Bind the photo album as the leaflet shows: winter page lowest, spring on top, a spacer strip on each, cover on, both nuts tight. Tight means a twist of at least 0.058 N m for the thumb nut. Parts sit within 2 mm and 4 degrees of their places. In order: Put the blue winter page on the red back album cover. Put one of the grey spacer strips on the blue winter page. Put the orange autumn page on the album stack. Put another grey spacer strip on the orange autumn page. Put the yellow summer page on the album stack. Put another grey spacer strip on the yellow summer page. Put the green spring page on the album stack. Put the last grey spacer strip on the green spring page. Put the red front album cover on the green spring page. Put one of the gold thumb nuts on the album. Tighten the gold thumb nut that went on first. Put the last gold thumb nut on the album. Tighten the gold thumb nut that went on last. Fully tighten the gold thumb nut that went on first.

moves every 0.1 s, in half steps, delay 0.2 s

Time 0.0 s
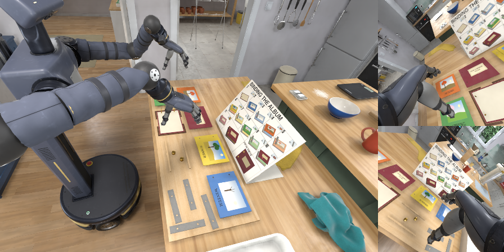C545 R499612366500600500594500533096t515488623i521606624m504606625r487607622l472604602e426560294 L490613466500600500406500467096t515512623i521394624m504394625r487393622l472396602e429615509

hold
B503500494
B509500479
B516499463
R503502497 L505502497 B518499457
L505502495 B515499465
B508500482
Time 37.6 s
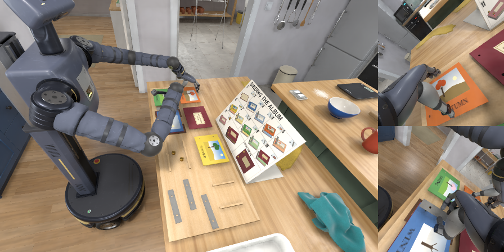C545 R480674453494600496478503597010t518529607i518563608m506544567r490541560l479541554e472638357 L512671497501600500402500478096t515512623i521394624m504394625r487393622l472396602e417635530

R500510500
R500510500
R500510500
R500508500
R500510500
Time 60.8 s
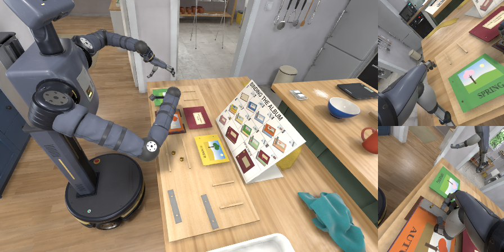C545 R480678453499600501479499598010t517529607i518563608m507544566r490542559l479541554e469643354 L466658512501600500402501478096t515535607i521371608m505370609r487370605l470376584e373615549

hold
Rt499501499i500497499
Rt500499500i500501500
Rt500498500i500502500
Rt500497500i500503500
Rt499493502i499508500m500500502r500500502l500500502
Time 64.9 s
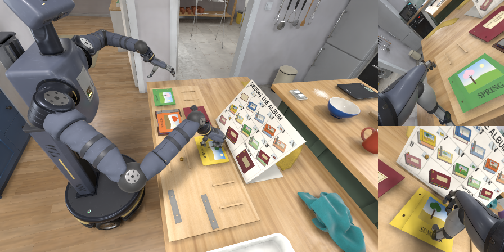C545 R540671386500600500598500522077t517495621i517606616m504568609r488548596l479540580e463636321 L466658512501600500402501478096t515535607i521371608m505370609r487370605l470376584e373615549

Rt499485489i502510495r502549490l492563485
Rm500514494l498530480
Rt501500499i500500501m500501500r502507497l502508492
R500516500t500503502i500499501m500499501r501500501
R500540500t500505503i500498501m500498501
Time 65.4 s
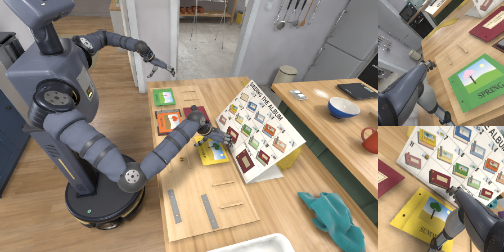C545 R540670386500600500598500522096t515463607i521630607m504630609r487628606l468622587e463636321 L466658512501600500402501478096t515535607i521371608m505370609r487370605l470376584e373615549

R500548500t500501501i500497502r500499501
R498540501t500503502i500496503m500498501
R499524502t500500501i500499500m500499500
Rt500503502i500499501m500499501
R500502500t500499500i501501500
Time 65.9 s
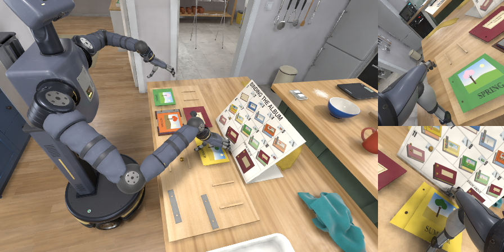C545 R540680387500600500598500522096t515468610i521625611m504627610r488627607l470622586e461640321 L466658512501600500402501478096t515535607i521371608m505370609r487370605l470376584e373615549

Rm500500501
hold
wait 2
R499500498
hold
hold
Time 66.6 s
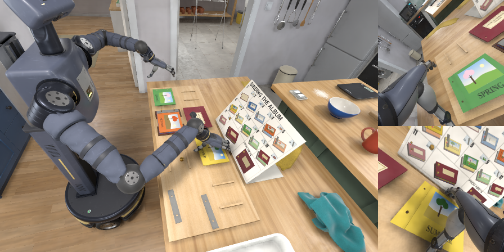C545 R540680386500600500598500522096t515467610i521626610m504627611r487627607l470622586e461640321 L466658512501600500402501478096t515535607i521371608m505370609r487370605l470376584e373614549

Ri500498501m500499501r500500501l500501499
Rt500508506i500490508m500491508r500491507l502494506
Rt500513508i500487509m500488509r500488509l502492509
Ri500487509m500487509r500487509l502491509
Rt500503503i500498501m500497501r500494504l500493506
R499504498500500500500t500499499i499497500m500500498r500499500
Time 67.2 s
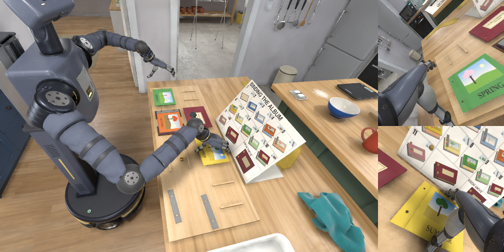C545 R540680386501600500598499522096t515473614i521619617m504621618r488619615l472617593e461640321 L466658512501600500402501478096t515535607i521371608m505370609r487370605l470376584e373614549

Rt500501500i499497500r500498501
Rt500503500i500495502m500498500r500499500l500498501
R500502500t500506503r500501500l500498502
Rt499504502m500496502r500499500
Rt498503502i500493504
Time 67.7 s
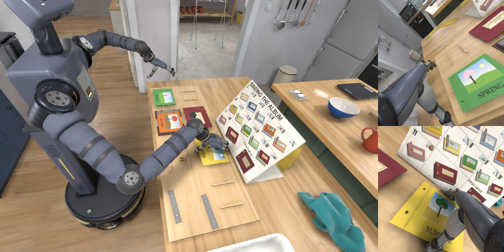C545 R540680386501600500598499522096t516475615i521618617m504619617r487618616l472610598e461640321 L466658512501600500402501478096t515535607i521371608m505370609r487370605l470376584e373615549

Rt498502501i500492504r500497501
hold
R500490500
R498468501
R492444508e511476495
R479428520t497501500
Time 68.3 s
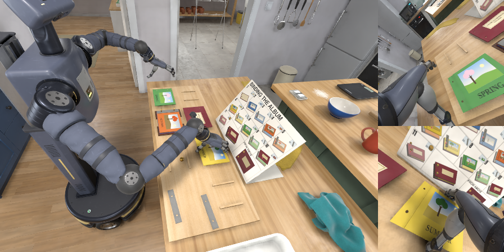C545 R540679386501600500598499522096t516476616i521619617m504618618r487618615l472609599e461640321 L466658512501600500402501478096t515535607i521371608m505370609r487370605l470376584e373615549

R453440540
R425470561502500501500
R404496575
R397502579502500501500
R397502579t499501500
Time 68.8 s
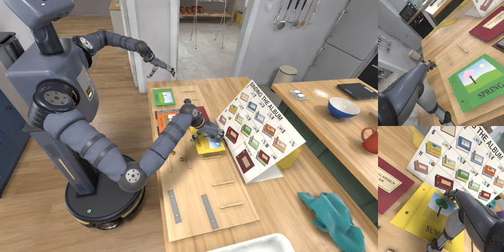C545 R528666396501600501598499522096t514475616i521618617m504618618r487618615l472609599e463638323 L466658512501600500402501478096t515535607i521371608m505370609r487370605l470376584e373615549

R396502582502500501500e509522547
R401500580
R410502574
R421504562501500502500
R433502553
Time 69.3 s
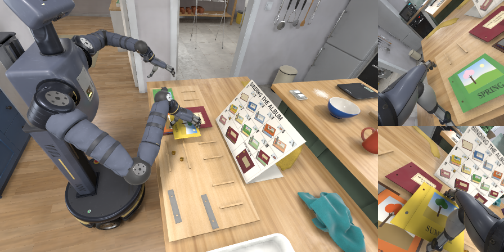C545 R501666417501600503598498522096t515475615i521618617m504618618r487618615l472609599e465645336 L466658512501600500402501478096t515535607i521371608m505370609r487370605l470376584e373615549

R452506538
R471516522
R486516510
R495508503
Rt499500500m500497501
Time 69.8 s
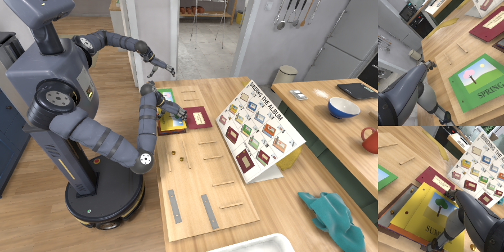C545 R487669428500600503598499522096t515475615i521618617m504618618r487618615l472609599e464649345 L466658512501600500402501478096t515535607i521371608m505370609r487370605l470376584e373615549

hold
hold
R498502509
R495506520i500495502m500498501
R493508527
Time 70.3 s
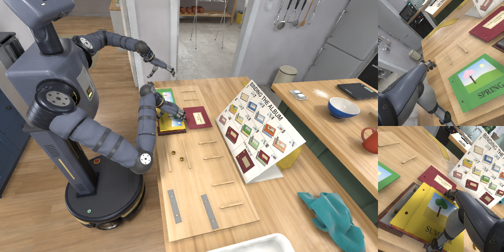C545 R487670428500600503598499522096t515474615i521617618m504617618r487617616l472609599e464649345 L466658512501600500402501478096t515535607i521371608m505370609r487370605l470376584e373615549

R493508527498500499500
R493508519
R496506507
R498506501
R501504498
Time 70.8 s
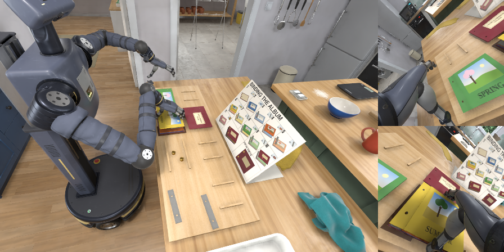C545 R485672434501600502598499521096t515474615i521617618m504617619r487617616l472609599e464650351 L466658512501600500402501478096t515535607i521371608m505370609r487370605l470376584e373615549

R502502499
hold
R499500502
R499502502
R496502501
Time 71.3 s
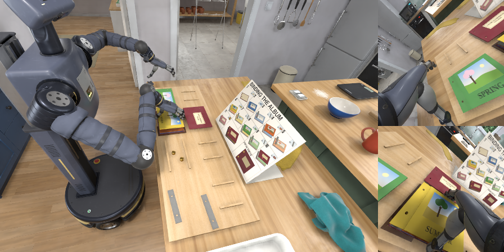C545 R485673434501600502598499522096t515474615i521617618m504617619r487617616l472609599e464651351 L466658512501600500402501478096t515535607i521371608m505370609r487370605l470376584e373615549

R496500499
R498500499e503494495
R500502500
hold
hold
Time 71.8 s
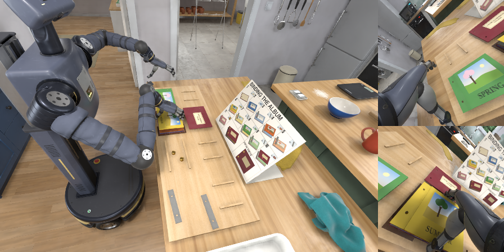C545 R485673434501600502598499522096t515474615i521617617m504617619r487617616l472609599e464650350 L466657512501600500402501478096t515535607i521371608m505370609r487370605l470376584e373614549

R500500500
R500510500
R502518499498500499500
R502520499496500499500
R500514500
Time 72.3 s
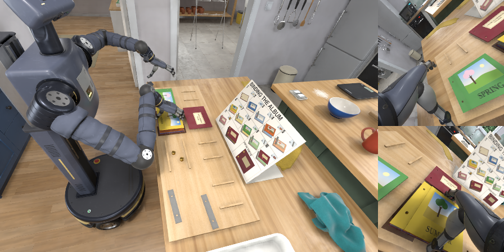C545 R485674434501600502598499522096t514474615i521617617m504617619r487617616l472609599e464651350 L466658512501600500402501478096t515535607i521371608m505370609r487370605l470376584e373614549

R500508500
hold
hold
Rt501501500i499495502r501498501
Ri499496501m500499500
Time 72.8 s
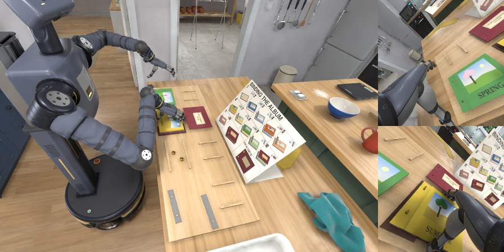C545 R485677434501600500598499522096t515474615i521617617m504617619r488617616l472609599e463651350 L466658512501600500402501478096t515535607i521371608m505370609r487370605l470376584e373614549

Rt500501500i500499500r500499500
Rt499499500i500501500m500501500r500501499l500501499
Rt499497499i500502499m500502499r500502498l500502498
Rt499497498i500503498m500504497r500504497l500504497
Rt500495496i500504496m500505496r500505497l500505496
Rt500493493i500510491m500509492r500508494l498513487
Rt501495495i500508493m500508493r500508494
